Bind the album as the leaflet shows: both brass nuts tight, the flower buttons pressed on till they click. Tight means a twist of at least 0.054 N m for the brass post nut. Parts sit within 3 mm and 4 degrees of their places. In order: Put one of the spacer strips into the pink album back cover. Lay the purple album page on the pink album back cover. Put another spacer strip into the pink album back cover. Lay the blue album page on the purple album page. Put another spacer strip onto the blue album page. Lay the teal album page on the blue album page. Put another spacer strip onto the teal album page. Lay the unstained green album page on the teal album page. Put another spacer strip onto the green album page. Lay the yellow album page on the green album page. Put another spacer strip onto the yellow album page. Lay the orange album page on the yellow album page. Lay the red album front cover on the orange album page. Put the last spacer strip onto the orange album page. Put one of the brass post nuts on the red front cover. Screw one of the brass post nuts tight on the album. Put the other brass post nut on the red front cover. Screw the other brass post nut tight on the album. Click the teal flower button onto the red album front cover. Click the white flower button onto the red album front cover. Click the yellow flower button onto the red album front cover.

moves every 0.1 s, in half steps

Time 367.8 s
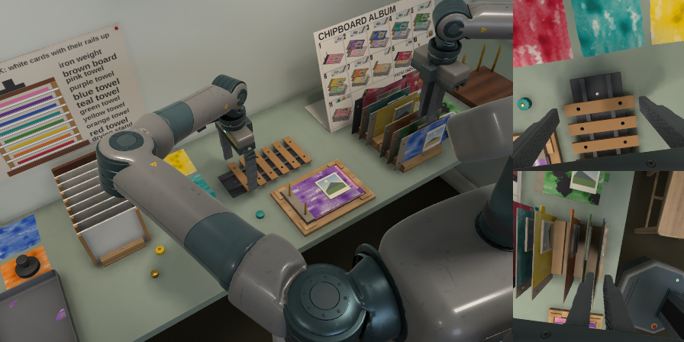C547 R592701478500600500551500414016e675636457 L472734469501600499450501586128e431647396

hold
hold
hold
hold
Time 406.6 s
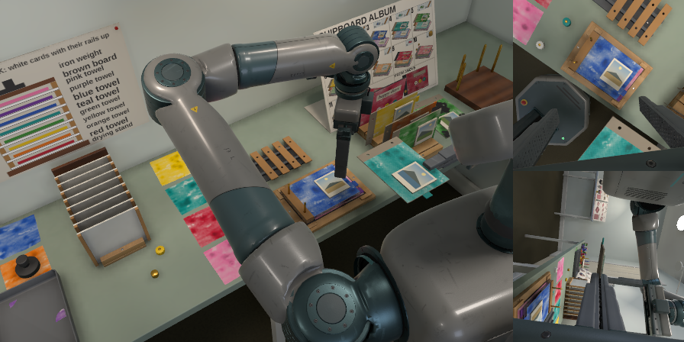C547 R580697432414500449500400500001e708666429 L538691440500600500533500594128e456619410

L613504492500594500500e595518558
L611506493500592500500e597516552
L601506495500586500500
L585506494501574497500
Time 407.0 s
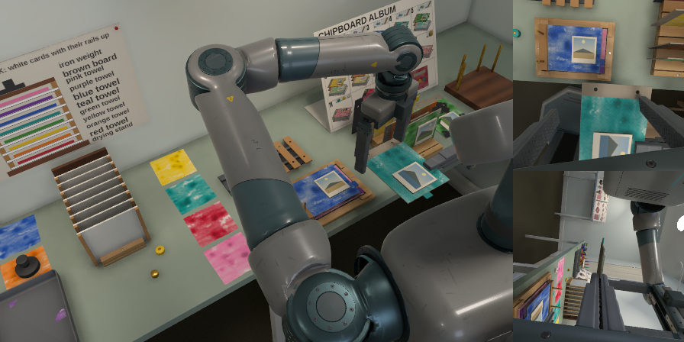C547 R580697432414500449500400500001e708666429 L557693439499600500578501563128e473622420

L555502495501548497500
hold
hold
hold
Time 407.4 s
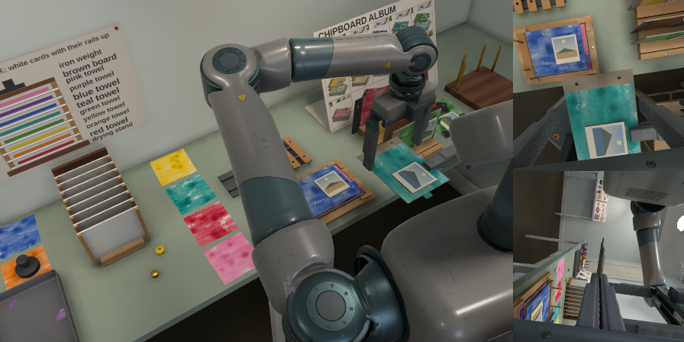C547 R580697432414500449500400500001e708666429 L562693439500600500586500551128e478624422

hold
L503512501
L506524504
L505532502
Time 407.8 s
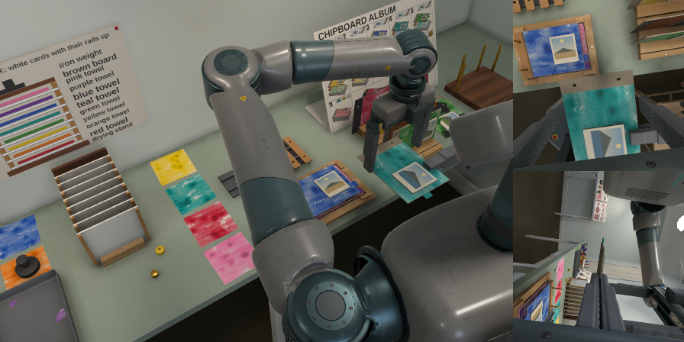C547 R580697432414500449500400500001e708666429 L563696439500600500586500551128e479625423

L503528501
L499518498
L499510498
hold
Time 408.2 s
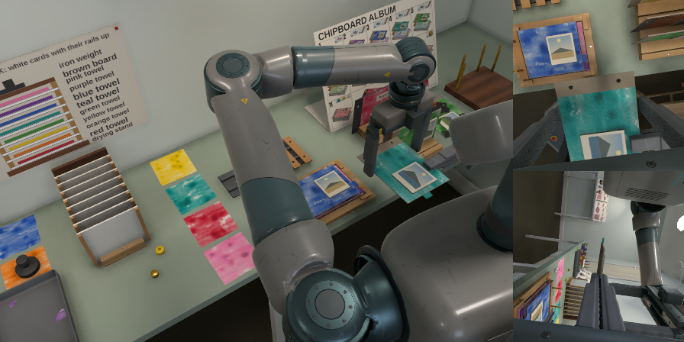C547 R580697432414500449500400500001e708666429 L563699440500600500586500551128e479628423

L499500498500500500484
hold
hold
R498498496 L498498496
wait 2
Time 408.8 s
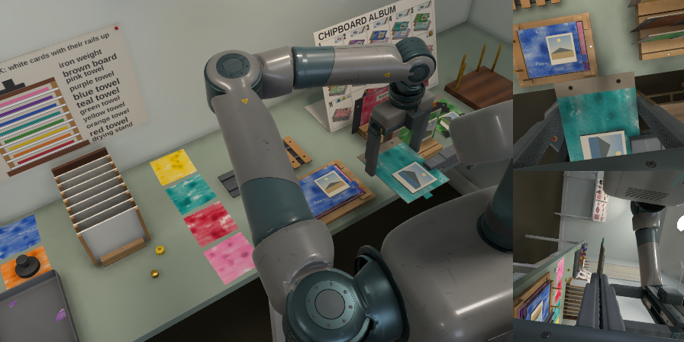C547 R580697432414500449500400500001e708666429 L563699440500600500586500551119e479628424

R499498498500500500515 L499498498500500500504
hold
hold
hold
R502498499 L498498496
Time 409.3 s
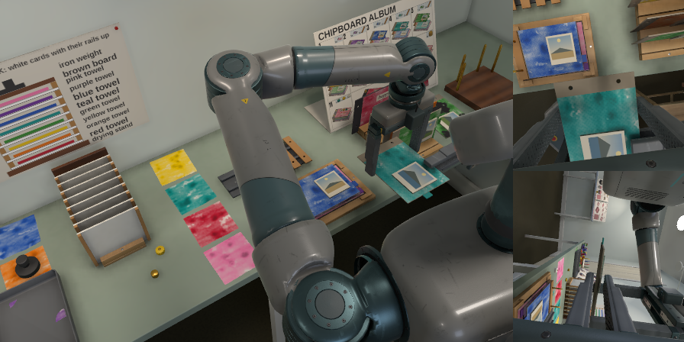C547 R580697432414500449500400500016e708666429 L563699440500600500586500551119e480628424

R528498513
R554494532504498500500 L492498497
R567478551520486495500 L462500498502496499500
R559458561538472491500 L427504498500486500500
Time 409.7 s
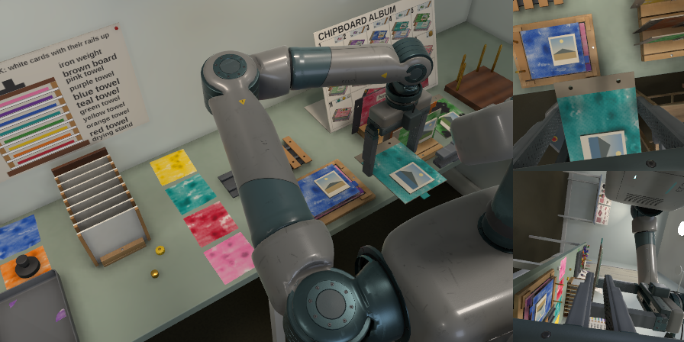C547 R589696438416504446499400494016e710665426 L560699440500600500585500552119e478628423

R531442563557458485500 L406516506500458500500
R508438560567450483500 L407528512500430500500e429506471
R495448557572446480500e418446595 L420536517500410500500
R495462557572446480500 L430536519500402500500
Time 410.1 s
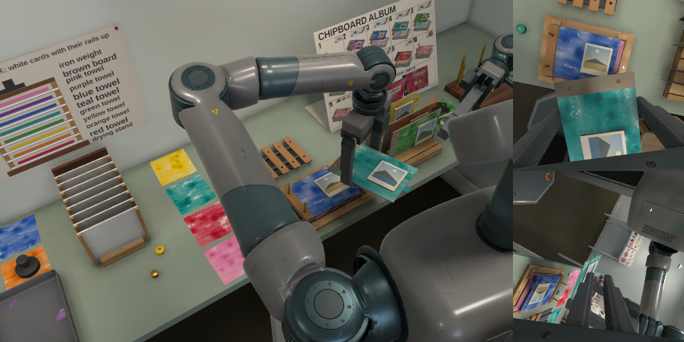C547 R591688448433532433496408460016e701658438 L546704442500600500563500578119e464629418

R494484560574446479500 L433536517500400500500
R494504564575446481500 L433538517500400500500
R493524567575446481500 L431540518500400500500
R492536570574446479500 L431540518500400500500
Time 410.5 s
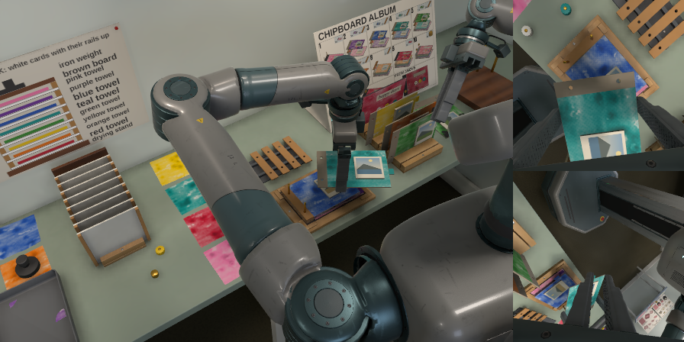C547 R591688461463571440508438422016e687649451 L532711446500600500499500600119e456632414

R493544571574446479500 L434542519500404500500e462520480
R492544574574446479500 L438546518501410502500e465520481
R491544577575446481500 L457556511501436502500e478528490
R492540578573448482500 L476560505503466501500e485536496
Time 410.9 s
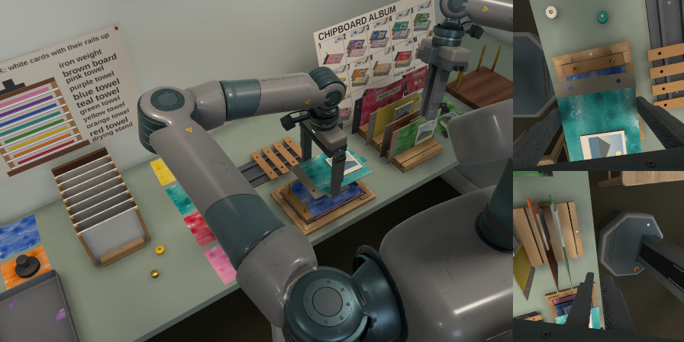C547 R590697474488594469531474409016e675643458 L523721449500600500452500588119e450635410

R491534572567452483500 L491544500502488499500e496528502
R491526561559458484500
R492516539540472491500 L501504497
hold
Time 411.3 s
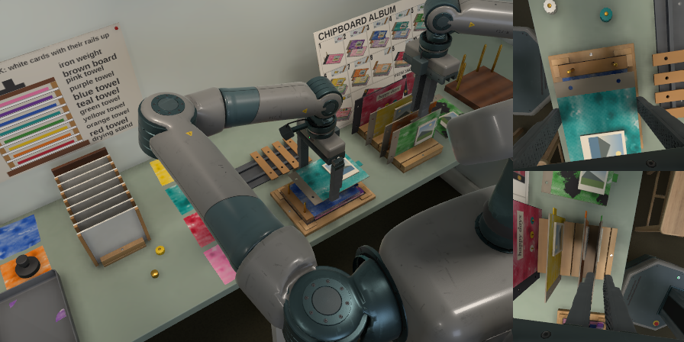C547 R588701484500600499550499414016e670641460 L522725449500600500449500586119e449639410

hold
L499498498
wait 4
R498498496
hold
hold
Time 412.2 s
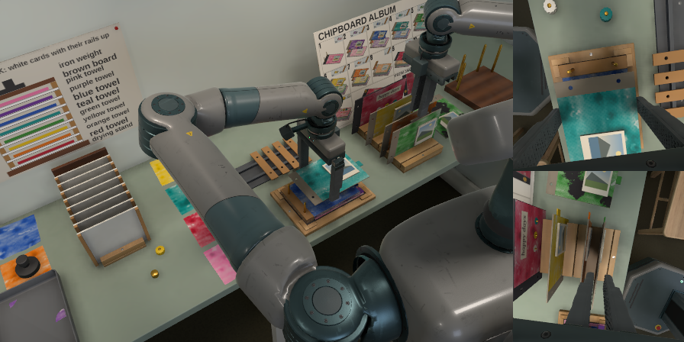C547 R588701485500600500551500414016e670641460 L522725449500600500449500586119e449639410

L480498485
L462498475
L463500477
L478504486
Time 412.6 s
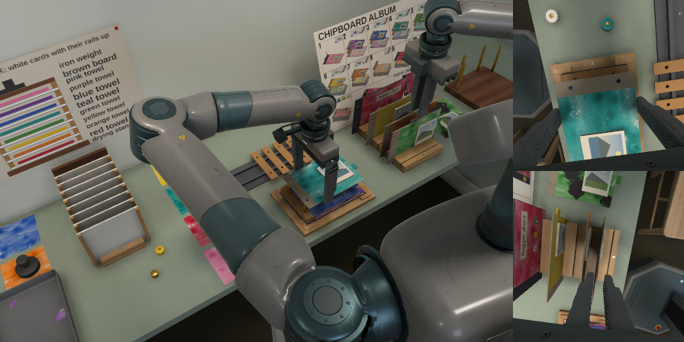C547 R588701484500600500551500414016e670641460 L518725447500600501449500586119e445639407

L493508494
L499514498
L500520500
L499528498
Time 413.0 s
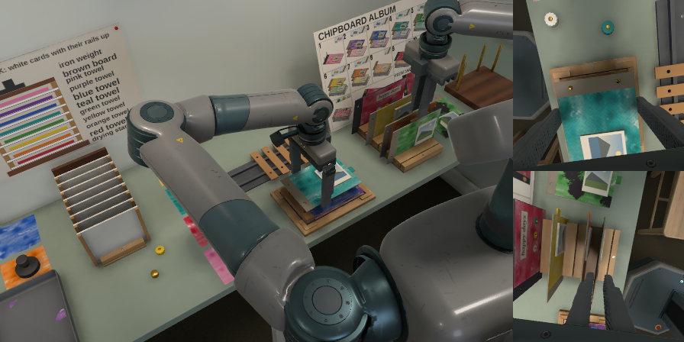C547 R588701484500600500551500414016e670641460 L517728446500600500449500586119e444640407

L500532496
L501534497
L499528498
L499518498
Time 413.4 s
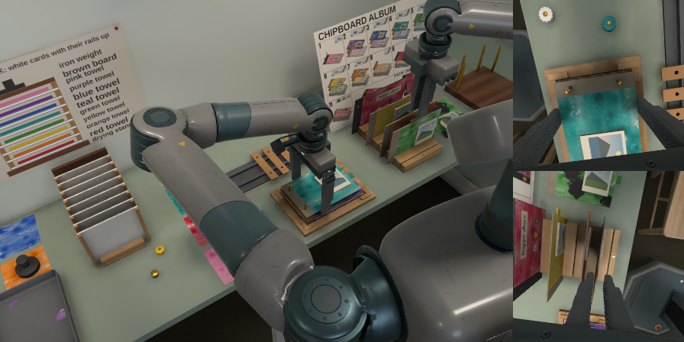C547 R588701484500600500551500414016e670641460 L517733446500600500449500586119e444644408

L499508498
L499502498500500500515
hold
hold
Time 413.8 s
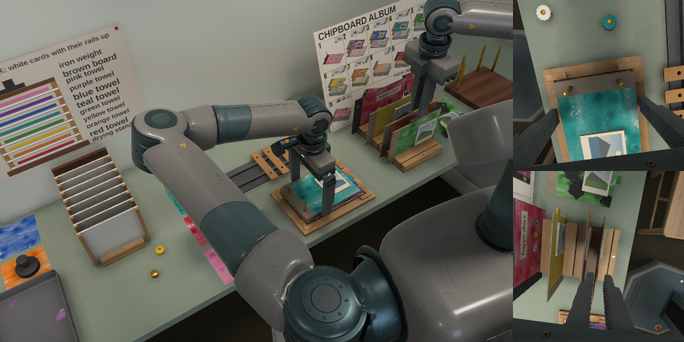C547 R588701484500600500551500414016e670641460 L517735446500600500449500586128e445645408

hold
L499492498
L499460498
L495426503
L474414525
